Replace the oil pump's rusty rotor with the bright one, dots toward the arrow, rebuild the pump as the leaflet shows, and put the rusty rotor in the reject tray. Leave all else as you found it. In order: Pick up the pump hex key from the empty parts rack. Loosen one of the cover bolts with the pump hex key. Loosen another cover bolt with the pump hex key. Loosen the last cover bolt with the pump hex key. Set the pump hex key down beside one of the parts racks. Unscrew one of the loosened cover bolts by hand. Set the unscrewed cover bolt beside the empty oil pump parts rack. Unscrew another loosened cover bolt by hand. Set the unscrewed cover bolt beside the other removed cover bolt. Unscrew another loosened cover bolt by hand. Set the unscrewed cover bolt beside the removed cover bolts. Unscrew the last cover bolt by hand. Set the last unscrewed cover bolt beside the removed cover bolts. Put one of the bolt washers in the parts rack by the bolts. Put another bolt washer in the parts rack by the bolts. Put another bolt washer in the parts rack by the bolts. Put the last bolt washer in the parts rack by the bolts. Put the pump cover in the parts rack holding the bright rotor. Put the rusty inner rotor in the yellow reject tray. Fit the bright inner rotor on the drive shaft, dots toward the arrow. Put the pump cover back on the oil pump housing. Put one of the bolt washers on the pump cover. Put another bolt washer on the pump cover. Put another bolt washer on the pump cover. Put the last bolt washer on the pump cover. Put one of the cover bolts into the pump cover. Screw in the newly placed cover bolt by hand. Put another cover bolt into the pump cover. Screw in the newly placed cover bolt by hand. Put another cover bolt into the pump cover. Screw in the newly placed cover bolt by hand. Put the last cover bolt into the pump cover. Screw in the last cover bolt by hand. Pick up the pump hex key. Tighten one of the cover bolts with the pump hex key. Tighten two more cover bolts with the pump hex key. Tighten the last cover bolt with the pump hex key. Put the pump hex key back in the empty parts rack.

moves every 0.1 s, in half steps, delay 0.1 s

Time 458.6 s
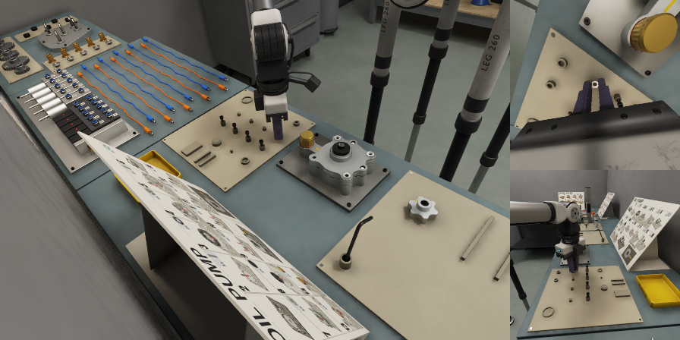C545 R499630408500600501502501400014e502559497

R500500500500500500507
hold
hold
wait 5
R500484500
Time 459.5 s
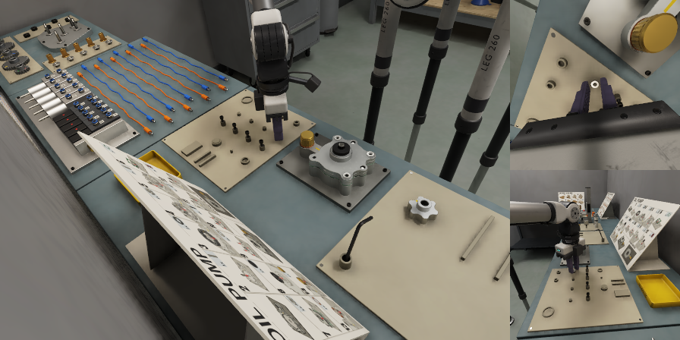C545 R499630408500600501502501400021e502559497

R502466496
R509454478
R516450455
R522450441
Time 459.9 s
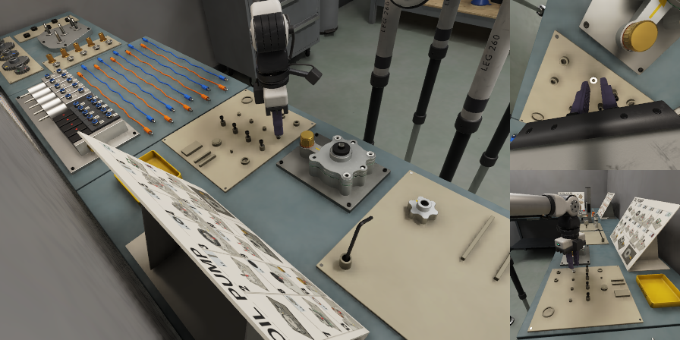C545 R499624406500600501502501400021e502555496

R526454435
R532466431
R535478429
R541488426e477500421
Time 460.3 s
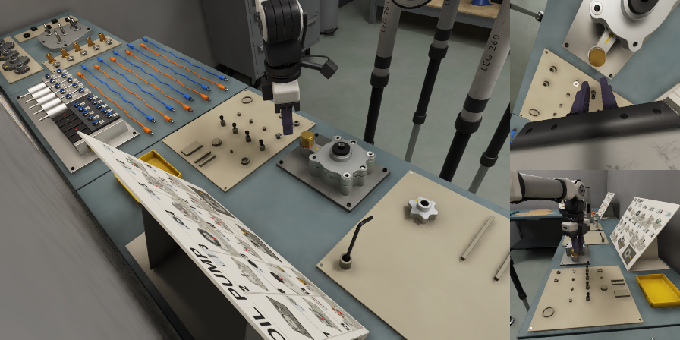C545 R505614392500600501502501400021e496550482

R547494426
R547496424
R549496426
R553502430
